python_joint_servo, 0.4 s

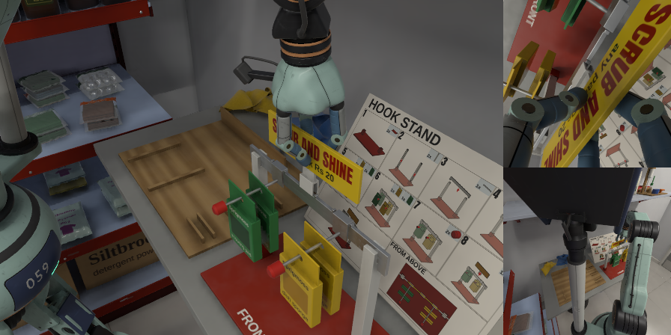R joints -4 26 70 5 73 -45, 573 58 320, 5 9 -99, 67 73 10, 6, tips 0 -8 147, 10 8 149, -9 8 148. Torso joints 280. Base. Camera 641 -471 672, -23 78 -58, 97 25 -4
arm.servo_j([-0.064, 0.460, 1.220, 0.081, 1.274, -0.789])
arm.gripper.move(0.006)
arm.move_thumb(0.000, -0.008, 0.147)
arm.move_index(0.010, 0.008, 0.149)
arm.move_middle(-0.009, 0.008, 0.148)
torso.move(0.280)
base.move(0.000, 0.000, 0.000)

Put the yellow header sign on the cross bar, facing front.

arm.servo_j([-0.061, 0.461, 1.221, 0.082, 1.272, -0.792])
arm.gripper.move(0.000)
arm.move_thumb(0.000, 0.002, 0.142)
arm.move_index(0.007, 0.002, 0.147)
arm.move_middle(-0.006, 0.001, 0.145)
